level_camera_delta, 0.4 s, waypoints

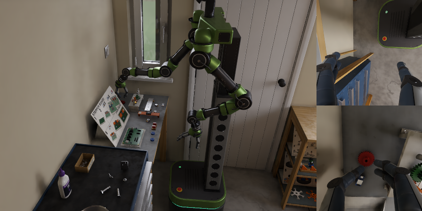R -309 1211 2147, 6 100 0, 100 -6 8, 21, tips 0 -19 145, 12 19 147, -12 18 147. L 217 1270 1578, -37 92 14, 91 39 -16, 126, tips 0 75 145, 12 -74 147, -12 -74 147. Base. Camera 2083, 0 52 85, 100 0 0

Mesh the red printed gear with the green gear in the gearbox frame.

R490525500500500500503t500498500i500500500m500502500 L500500499500500501500 B500499500
